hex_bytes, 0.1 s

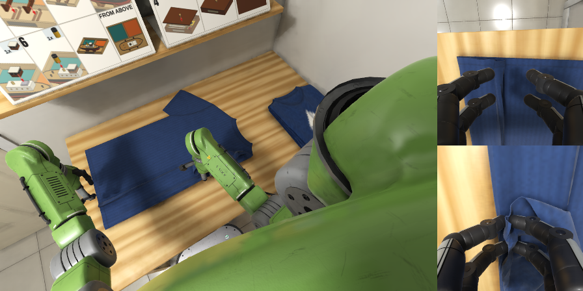R -57 822 309, 0 100 0, -46 0 89, 0, tips 18 -9 144, 18 6 143, -18 7 143, -18 -7 144. L -480 752 205, 4 100 -8, -46 9 89, 38, tips 19 27 146, 18 -27 147, -18 -27 146, -18 27 146. Base. Camera 1662, 0 89 46, 100 0 0

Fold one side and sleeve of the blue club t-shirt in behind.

7FD8017D5800800800FFF800800800800800800800800800800800800800800800800800800B30800800800800800800800800800800800800800800800
